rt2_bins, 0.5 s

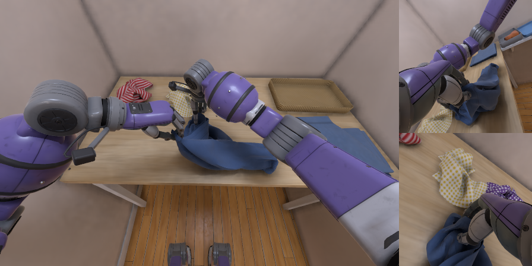R 558 11 860, -34 5 -94, 93 -12 -34, 33, tips 15 23 125, 23 71 125, 6 71 125, -10 40 66. L 370 67 1002, 13 -28 -95, -39 87 -31, 0, tips 18 -44 122, 24 -57 125, 6 -54 124, -10 -43 56. Base. Head 0 54. Camera 155 0 1314, 58 0 -81, 0 -100 0

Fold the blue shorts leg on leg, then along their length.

0 128 128 128 128 128 128 212 128 135 128 128 123 128 128 123 128 128 128 128 128 128 128 128 128 128 255 128 128 128 128 128 128 128 128 128 128 128 128 128 128 128 128 128
